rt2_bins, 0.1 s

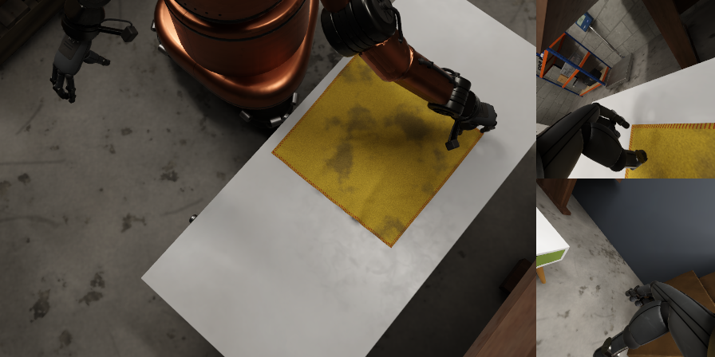R 488 82 715, 0 0 -100, 100 0 0, 81, tips 13 -10 103, 18 89 104, 3 90 105, -11 90 102. L -23 712 483, 1 -1 -100, 72 -70 1, 26, tips 13 -13 105, 13 -66 106, 5 -36 63, -8 -34 56. Camera 595 685 1678, -18 -20 -96, -66 75 -3

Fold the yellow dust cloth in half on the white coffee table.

0 128 128 128 128 128 128 0 128 128 128 128 128 128 128 128 128 128 128 128 128 127 124 128 128 128 174 128 128 128 128 128 128 128 128 128 128 128 128
